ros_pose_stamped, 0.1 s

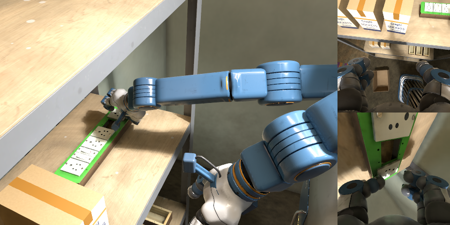R 746 -18 68, 62 -41 -67, 76 10 64, 30, tips 0 -27 108, 15 25 109, -16 25 109. L 398 359 209, 57 10 -82, 17 -98 0, 84, tips 0 54 116, 15 -53 117, -15 -52 117. Camera 317 678 674, 29 -74 -61, -93 -36 0
right_pose: {position: {x: 0.7460, y: -0.0177, z: 0.0684}, orientation: {x: 0.663, y: 0.629, z: 0.093, w: 0.395}}
right_gripper: {position: 0.0298}
right_thumb: {thumb_x: 0.0000, thumb_y: -0.0270, thumb_z: 0.1083}
right_index: {index_x: 0.0152, index_y: 0.0255, index_z: 0.1094}
right_middle: {middle_x: -0.0155, middle_y: 0.0254, middle_z: 0.1094}
left_pose: {position: {x: 0.3982, y: 0.3591, z: 0.2094}, orientation: {x: -0.950, y: -0.084, z: -0.300, w: 0.026}}
left_gripper: {position: 0.0838}
left_thumb: {thumb_x: 0.0000, thumb_y: 0.0540, thumb_z: 0.1157}
left_index: {index_x: 0.0151, index_y: -0.0526, index_z: 0.1174}
left_middle: {middle_x: -0.0155, middle_y: -0.0522, middle_z: 0.1172}

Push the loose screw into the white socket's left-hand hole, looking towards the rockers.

right_pose: {position: {x: 0.7441, y: -0.0228, z: 0.0679}, orientation: {x: 0.664, y: 0.629, z: 0.093, w: 0.395}}
right_gripper: {position: 0.0299}
right_thumb: {thumb_x: 0.0000, thumb_y: -0.0268, thumb_z: 0.1082}
right_index: {index_x: 0.0152, index_y: 0.0256, index_z: 0.1094}
right_middle: {middle_x: -0.0155, middle_y: 0.0255, middle_z: 0.1093}
left_pose: {position: {x: 0.3982, y: 0.3590, z: 0.2094}, orientation: {x: -0.950, y: -0.084, z: -0.300, w: 0.026}}
left_gripper: {position: 0.0843}
left_thumb: {thumb_x: 0.0000, thumb_y: 0.0540, thumb_z: 0.1156}
left_index: {index_x: 0.0150, index_y: -0.0526, index_z: 0.1174}
left_middle: {middle_x: -0.0155, middle_y: -0.0525, middle_z: 0.1172}
